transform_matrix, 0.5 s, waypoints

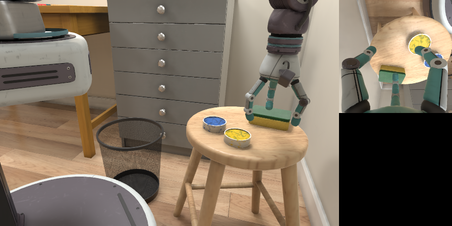R 481 -153 522, 0 0 -100, -27 96 0, 82, tips 0 -48 124, 41 24 123, -41 24 123. Camera 75 -459 719, 43 81 -39, 88 -47 0
matrix: -0.964 -0.267 -0.001 0.481 -0.267 0.964 0.000 -0.153 0.001 0.000 -1.000 0.522; gripper: 0.082; thumb: 0.000 -0.048 0.124; index: 0.041 0.024 0.123; middle: -0.041 0.024 0.123

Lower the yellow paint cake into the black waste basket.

matrix: -0.964 -0.267 -0.001 0.425 -0.267 0.964 -0.002 -0.118 0.001 -0.002 -1.000 0.498; gripper: 0.083; thumb: 0.000 -0.047 0.123; index: 0.042 0.024 0.123; middle: -0.042 0.024 0.123
